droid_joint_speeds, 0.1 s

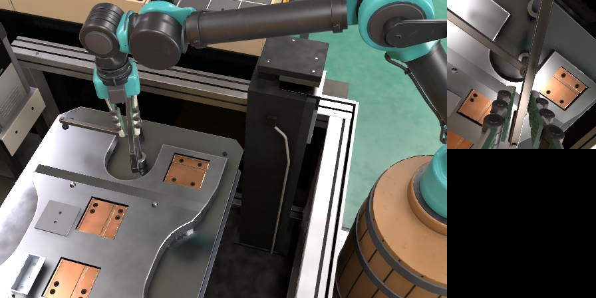R joints -8 39 104 3 91 74, 962 87 175, -3 5 -100, -91 -41 1, 19. Camera 582 677 990, 16 -58 -80, -96 -26 0

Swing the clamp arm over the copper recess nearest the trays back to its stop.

[0.00, 0.08, -0.06, 0.03, 0.02, 0.18, 0.84]
